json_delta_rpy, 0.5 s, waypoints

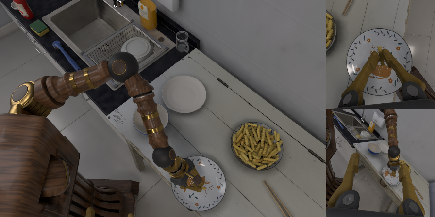R 340 -99 300, 18 94 -28, 97 -12 22, 100. L 588 40 72, 57 -23 -79, -37 -93 0, 8. Camera 498 -176 1020, -4 48 -87, 100 4 -3

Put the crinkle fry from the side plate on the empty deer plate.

{"right": {"position": {"x": 0.1, "y": -0.1, "z": -0.1}}, "left": {"position": {"x": -5.8, "y": 1.1, "z": -27.7}, "rotation": {"roll": 0.3, "pitch": -0.7, "yaw": -0.6}, "grip": 0.07}}
